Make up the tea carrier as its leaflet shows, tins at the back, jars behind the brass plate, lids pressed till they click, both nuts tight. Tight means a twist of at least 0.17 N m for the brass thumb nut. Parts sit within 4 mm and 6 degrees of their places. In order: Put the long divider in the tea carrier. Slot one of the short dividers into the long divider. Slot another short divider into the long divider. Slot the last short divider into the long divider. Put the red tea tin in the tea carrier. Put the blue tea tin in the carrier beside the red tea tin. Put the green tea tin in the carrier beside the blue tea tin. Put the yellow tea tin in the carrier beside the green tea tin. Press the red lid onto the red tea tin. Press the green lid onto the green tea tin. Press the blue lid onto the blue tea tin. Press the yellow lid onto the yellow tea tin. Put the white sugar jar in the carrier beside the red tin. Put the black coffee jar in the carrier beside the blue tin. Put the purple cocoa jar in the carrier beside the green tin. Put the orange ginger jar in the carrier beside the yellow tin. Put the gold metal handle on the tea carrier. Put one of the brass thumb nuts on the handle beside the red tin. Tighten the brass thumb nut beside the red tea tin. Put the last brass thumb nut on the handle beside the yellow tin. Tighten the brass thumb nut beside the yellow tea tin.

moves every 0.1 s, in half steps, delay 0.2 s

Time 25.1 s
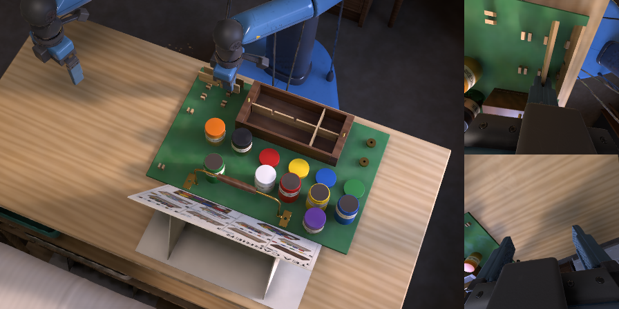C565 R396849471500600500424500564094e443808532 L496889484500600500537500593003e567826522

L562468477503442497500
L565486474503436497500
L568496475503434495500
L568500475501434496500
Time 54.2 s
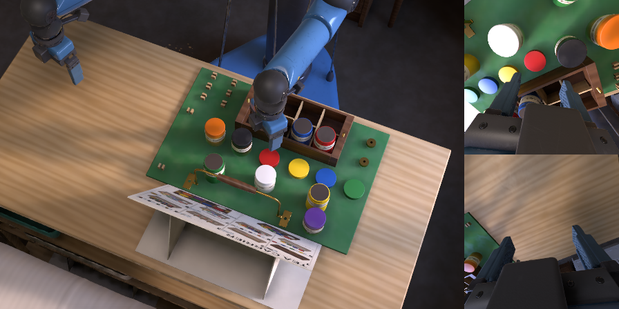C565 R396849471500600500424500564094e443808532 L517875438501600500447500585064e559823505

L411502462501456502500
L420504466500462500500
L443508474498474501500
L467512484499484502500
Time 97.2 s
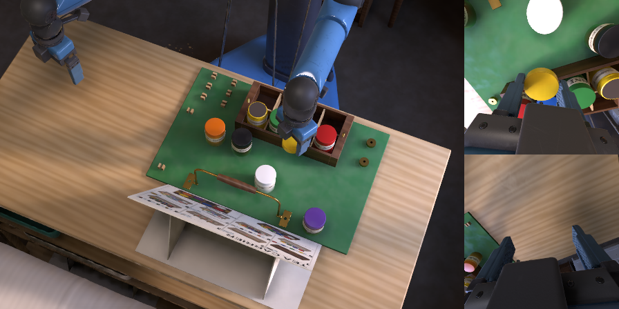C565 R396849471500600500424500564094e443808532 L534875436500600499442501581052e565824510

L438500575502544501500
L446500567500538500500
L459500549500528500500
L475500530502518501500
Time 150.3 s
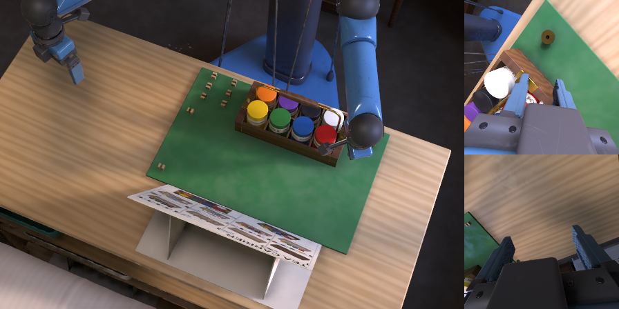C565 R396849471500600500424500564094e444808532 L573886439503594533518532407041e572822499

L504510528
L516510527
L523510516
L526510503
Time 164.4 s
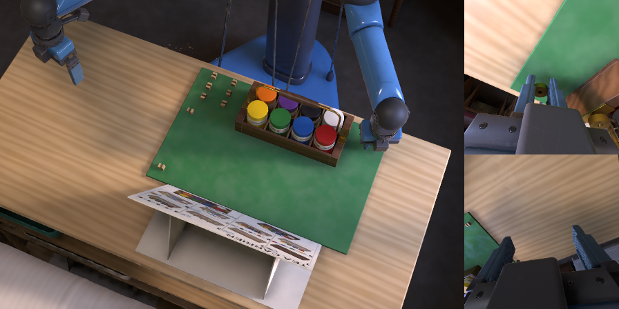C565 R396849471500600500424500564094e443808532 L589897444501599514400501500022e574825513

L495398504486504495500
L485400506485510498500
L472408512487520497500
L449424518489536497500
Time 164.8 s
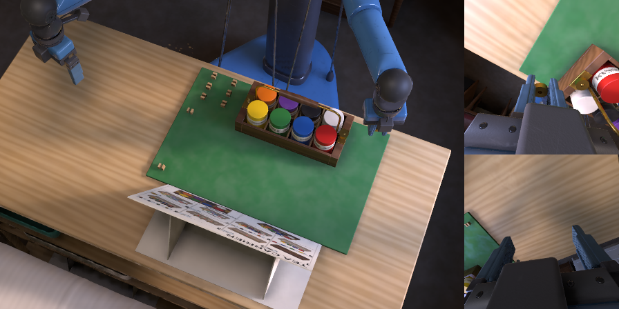C565 R396849471500600500424500564094e443808532 L589876445504600503400504501022e572826521

L426444525491548496500
L411468531495558497500
L403486533499564496500
L401498534501566496500
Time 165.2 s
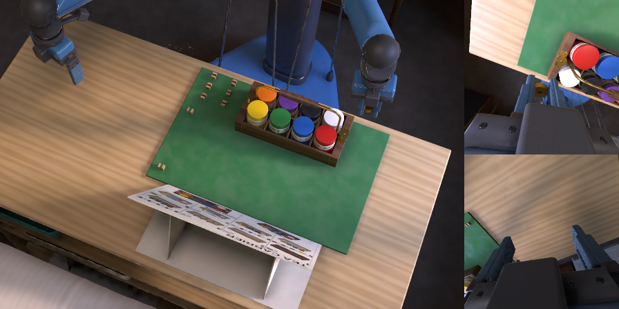C565 R396849471500600500424500564094e443808532 L578859449506600492404507525022e571826529

L401502534501566496500
L401502534501566496500
L399502534501568496500
L399502534500568494500
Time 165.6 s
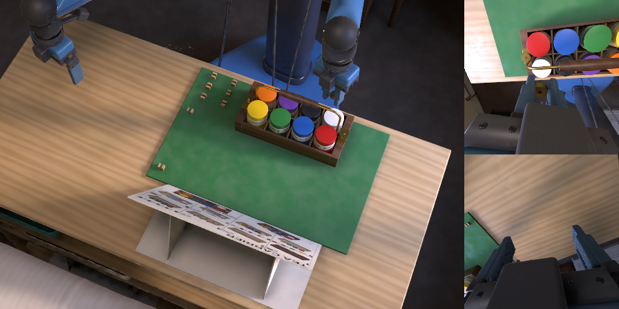C565 R396849471500600500424500564094e443808532 L556857456505599489428511568022e574825535

L399500534500566494500
L399500534502566493500
L398502535502566493500
L399504534500566494500
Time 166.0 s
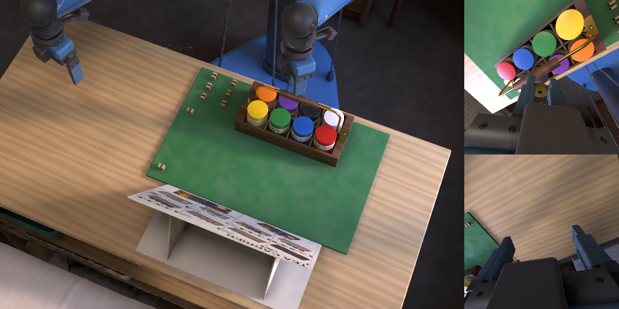C565 R396849471500600500424500564094e443808532 L534857463505599486470514594022e577825532

L405510531502564491500
L420530526506552490500
L441552520507538488500
L465572510509522487500
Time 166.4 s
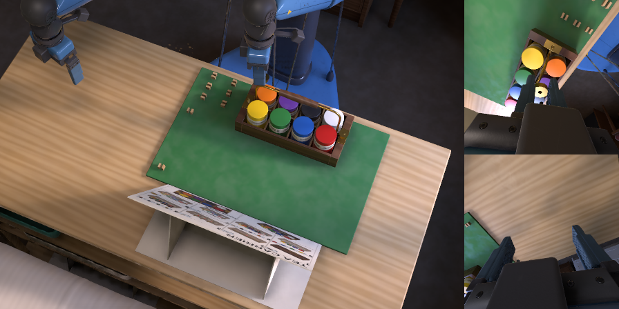C565 R396849471500600500424500564094e443808532 L513858470505599485520514597022e571826524

L487580504511508487500
L496564501509502489500
L498542501505500495500
L500520500501500498500
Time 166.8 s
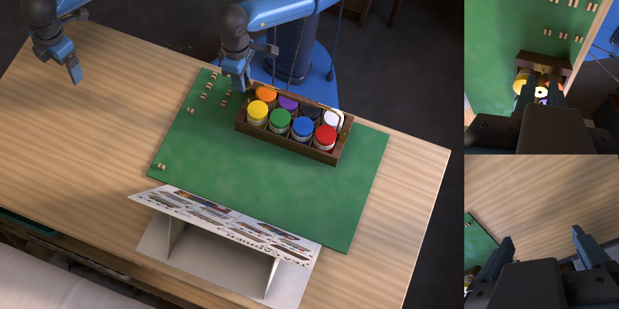C565 R395849471500600500424500564094e443808532 L504873473513599490538504592022e565825520

hold
L501500502
L501500502
L502500499
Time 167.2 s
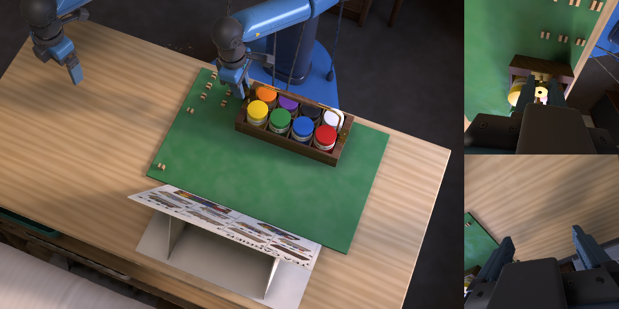C565 R396849471500600500424500564094e443808532 L504878473515599493539501592022e563825519

L508508498502500499500
L512518497
L512522497
L508520500
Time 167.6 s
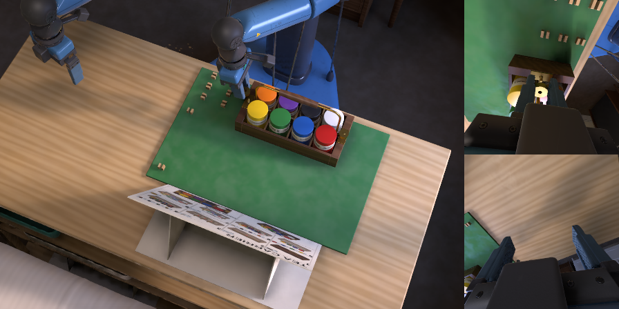C565 R396849471500600500424500564094e443808532 L505879473516599493539500592022e563825519

L502516501
L500516500
L500516500
L500514500
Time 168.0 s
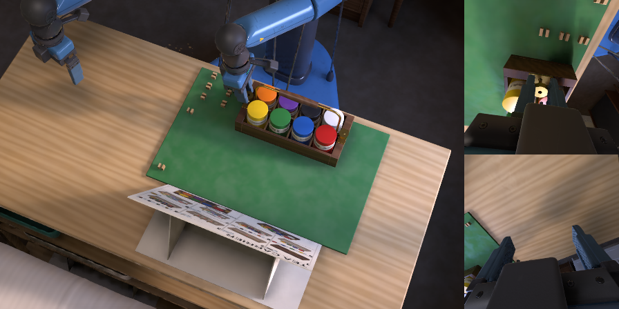C565 R396849471500600500424500564094e443808532 L506884473516599494538500592022e564825520

L500508500500508500500
L501502502500516500500
L501502502500526500500
L501502502500532500500
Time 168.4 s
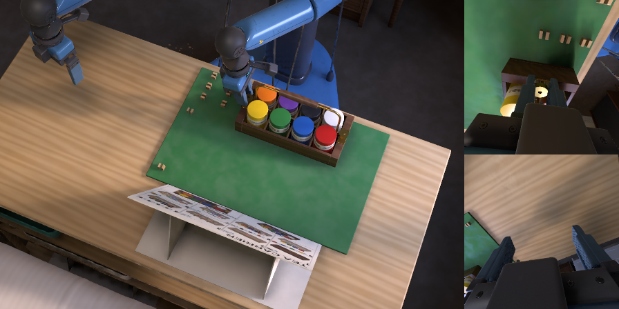C565 R396849471500600500424500564094e443808532 L506887472516599493541500591022e564825520

L501502502500536500500
L501502502500534500500
L501502502500522500500
hold
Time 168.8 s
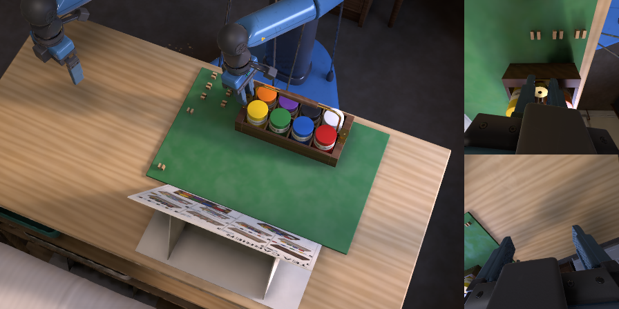C565 R396849471500600500424500564094e443808532 L507887473514599490560500580022e566826521

hold
L500500500
hold
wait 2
L500500500500500500515
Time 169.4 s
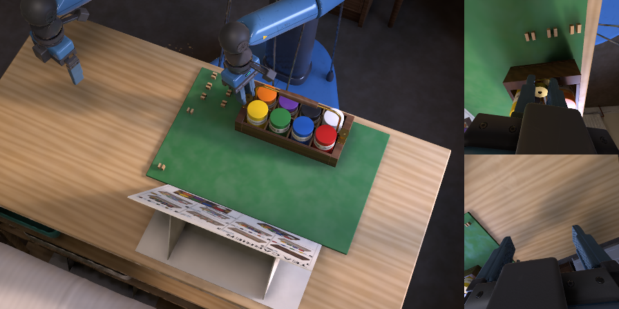C565 R396849471500600500424500564094e443808532 L507887473513599488567500574022e567826522

L500500500500500500505
hold
hold
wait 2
L500498500500498500500
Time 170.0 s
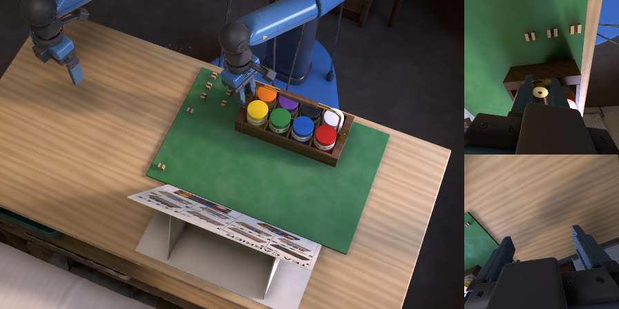C565 R396849471500600500424500564094e443808532 L507887473513599489567500574027e567826522

L498490501500482500500
L494480500498460501513
L489484505487438512500
L485492514473422528500
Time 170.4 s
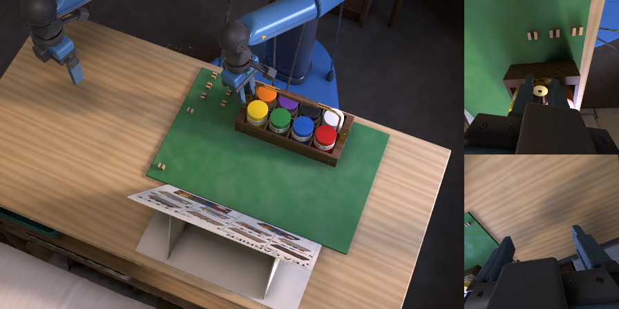C565 R396849471500600500424500564094e443808532 L506885473514599490560500580027e567826521

L487500520467418538500
L487506520468420542500
L491512513480444533500
L497516503494476514500
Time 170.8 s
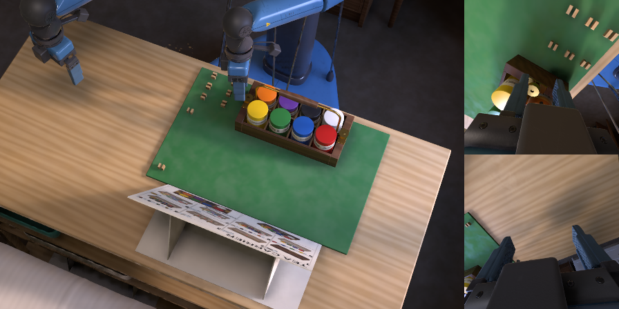C565 R395849471500600500424500564094e443808532 L503884476502597474503525597040e573826525

L504514505
L510510512
L518510512502502499500
L524510504
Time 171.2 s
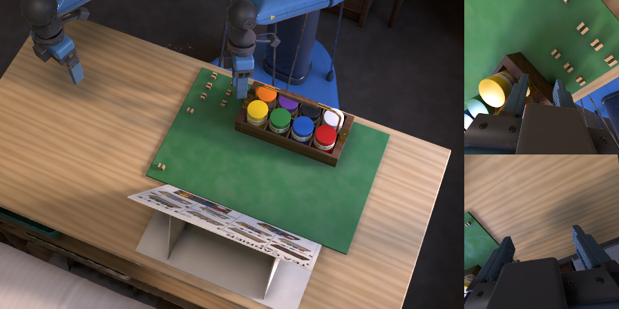C565 R396849471500600500424500564094e443808532 L503886478497594467482532593042e578825527

L523510494
L516510481
L504510476
L491512475
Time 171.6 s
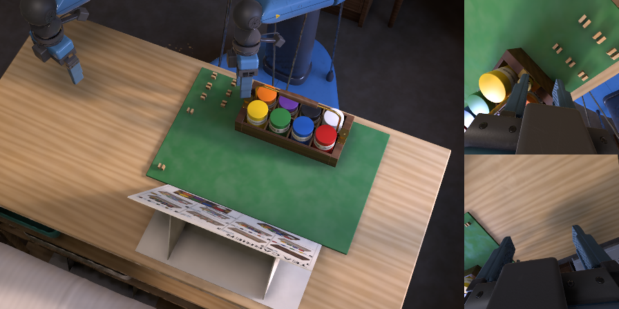C565 R395849471500600500424500564094e443808532 L505886477496594467483532593040e581825528

L481510484
L476510496
L480510510
L489510522
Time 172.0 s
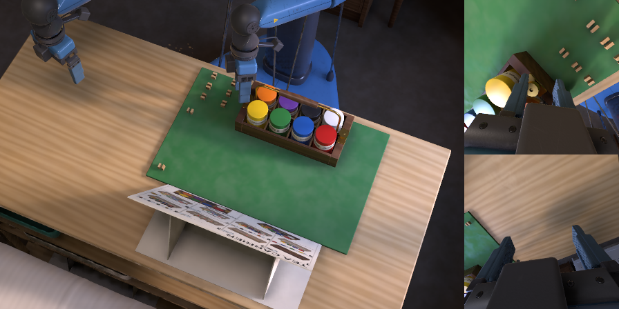C565 R396849471499600500423500564094e444808532 L504886474497594467483532593041e578825527

L503510524
L515510523
L523510514
L526510503
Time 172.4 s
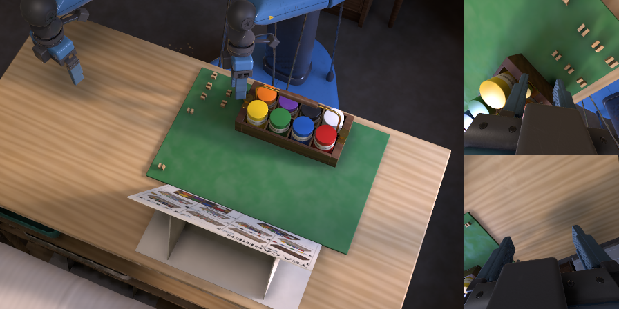C565 R395849471500600500424500564094e443808532 L502886477497594466483533593041e578826527

L522510490
L513510480
L501510475
L489510476
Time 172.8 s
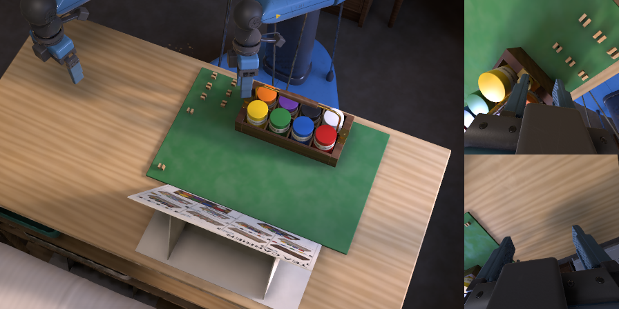C565 R396849471500600500424500564094e443808532 L506886477496594467483532593040e581825528

L479510485
L477510498
L482510511
L489510522
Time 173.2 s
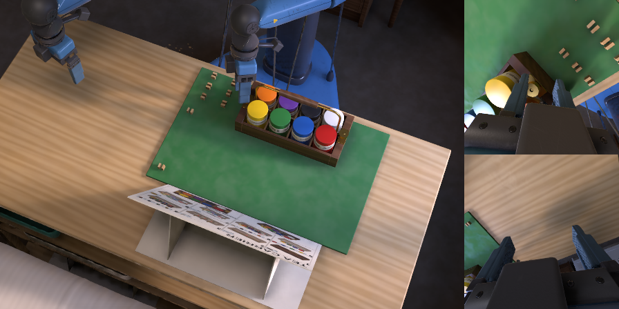C565 R396849471499600500424500564094e444808532 L504886474497594467483532593041e578825527

L501510525
L513510523
L523510514
L528510503
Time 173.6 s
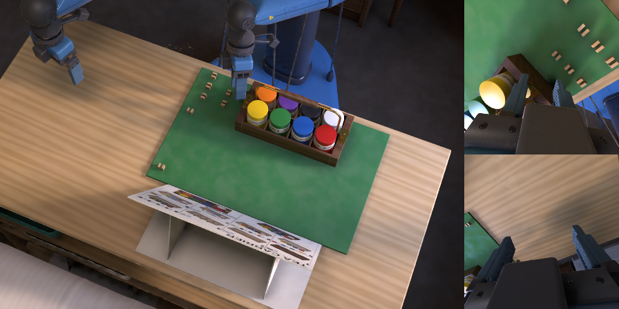C565 R396849471500600500424500564094e443808532 L502886477497594466483533593041e578826527

L522510490
L513510480
L501510475
L489510474
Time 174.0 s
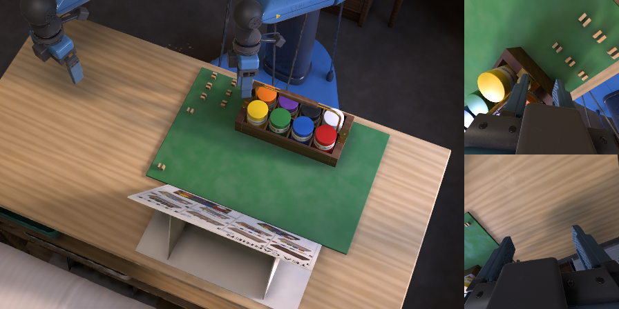C565 R395849471500600500424500564094e443808533 L506886478496594467483532593040e581825528

L479510485
L477510498
L482510511
L491510521
